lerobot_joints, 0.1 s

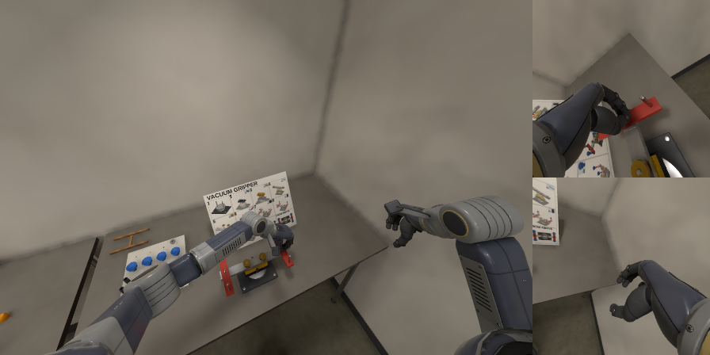R joints 82 51 -54 123 42 -105 27, 393 -392 368, 0 0 -100, 92 -39 0, 44, tips 15 18 124, 24 76 125, 6 76 125, -10 40 66, -22 39 59. L joints 4 49 -68 58 60 -49 -25, 520 -104 123, 0 -1 -100, -39 92 0, 0, tips 26 -44 121, 23 -55 123, 7 -61 125, -10 -43 56, -22 -42 50. Torso joints 780. Base. Camera 119 -10 805, 79 -5 -61, -7 -100 0
{"right_j1.pos": 82.1, "right_j2.pos": 51.0, "right_j3.pos": -53.8, "right_j4.pos": 123.1, "right_j5.pos": 42.3, "right_j6.pos": -105.3, "right_j7.pos": 27.4, "right_grip.pos": 46, "right_thumb_x.pos": 14.6, "right_thumb_y.pos": 17.6, "right_thumb_z.pos": 124.2, "right_index_x.pos": 23.9, "right_index_y.pos": 76.4, "right_index_z.pos": 125.2, "right_middle_x.pos": 6.3, "right_middle_y.pos": 76.2, "right_middle_z.pos": 125.4, "right_ring_x.pos": -9.8, "right_ring_y.pos": 40.1, "right_ring_z.pos": 65.9, "right_little_x.pos": -21.5, "right_little_y.pos": 38.8, "right_little_z.pos": 59.3, "left_j1.pos": 3.8, "left_j2.pos": 48.9, "left_j3.pos": -67.8, "left_j4.pos": 58.0, "left_j5.pos": 59.7, "left_j6.pos": -49.1, "left_j7.pos": -24.9, "left_grip.pos": 0, "left_thumb_x.pos": 25.7, "left_thumb_y.pos": -44.2, "left_thumb_z.pos": 120.7, "left_index_x.pos": 22.8, "left_index_y.pos": -54.7, "left_index_z.pos": 123.3, "left_middle_x.pos": 6.8, "left_middle_y.pos": -61.0, "left_middle_z.pos": 124.7, "left_ring_x.pos": -10.1, "left_ring_y.pos": -43.4, "left_ring_z.pos": 55.7, "left_little_x.pos": -21.9, "left_little_y.pos": -41.6, "left_little_z.pos": 50.5, "t1.pos": 780.4, "forward.pos": 0.0, "left.pos": 0.0, "turn_left.pos": 0.0}

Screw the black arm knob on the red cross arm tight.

{"right_j1.pos": 81.9, "right_j2.pos": 51.0, "right_j3.pos": -53.8, "right_j4.pos": 123.2, "right_j5.pos": 42.2, "right_j6.pos": -105.4, "right_j7.pos": 27.6, "right_grip.pos": 46, "right_thumb_x.pos": 14.7, "right_thumb_y.pos": 17.6, "right_thumb_z.pos": 124.2, "right_index_x.pos": 23.9, "right_index_y.pos": 76.4, "right_index_z.pos": 125.1, "right_middle_x.pos": 6.3, "right_middle_y.pos": 76.9, "right_middle_z.pos": 124.9, "right_ring_x.pos": -9.9, "right_ring_y.pos": 40.2, "right_ring_z.pos": 65.9, "right_little_x.pos": -21.3, "right_little_y.pos": 38.7, "right_little_z.pos": 59.3, "left_j1.pos": 4.2, "left_j2.pos": 49.1, "left_j3.pos": -67.6, "left_j4.pos": 57.8, "left_j5.pos": 59.6, "left_j6.pos": -49.2, "left_j7.pos": -25.1, "left_grip.pos": 0, "left_thumb_x.pos": 18.7, "left_thumb_y.pos": -47.2, "left_thumb_z.pos": 119.7, "left_index_x.pos": 22.9, "left_index_y.pos": -54.7, "left_index_z.pos": 122.4, "left_middle_x.pos": 5.8, "left_middle_y.pos": -55.0, "left_middle_z.pos": 122.8, "left_ring_x.pos": -10.0, "left_ring_y.pos": -42.4, "left_ring_z.pos": 57.7, "left_little_x.pos": -21.1, "left_little_y.pos": -40.8, "left_little_z.pos": 51.1, "t1.pos": 780.5, "forward.pos": 0.1, "left.pos": 0.1, "turn_left.pos": 0.0}
